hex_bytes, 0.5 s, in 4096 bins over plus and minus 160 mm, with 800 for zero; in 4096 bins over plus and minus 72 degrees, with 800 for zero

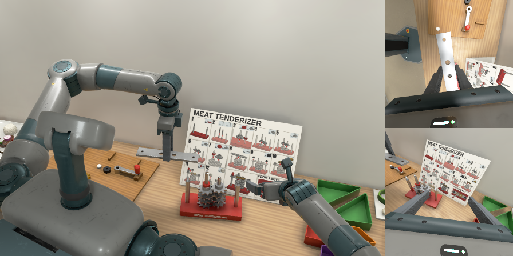R 270 941 1074, -14 55 83, 99 0 17, 128. L -60 931 1203, -1 100 0, 13 0 99, 39. Base. Camera 1169, 1 57 82, 100 -2 0

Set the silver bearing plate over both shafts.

8008008008008008000004287DC7F97FE7FB7E1C55800800800
